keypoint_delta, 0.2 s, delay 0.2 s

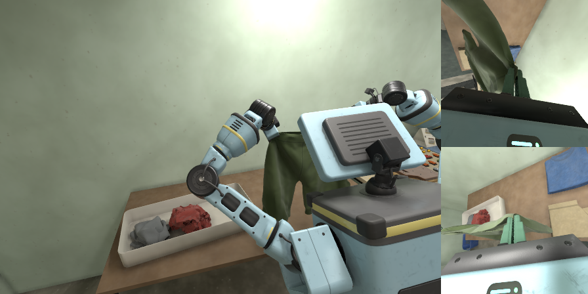R 535 338 917, -45 70 56, 89 34 30, 2. L 185 340 854, 29 70 66, -29 -59 75, 5. Base. Camera 906, -4 40 92, 100 9 0

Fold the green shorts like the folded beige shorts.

R499509489505504499497501497 L502513488495500502497505495
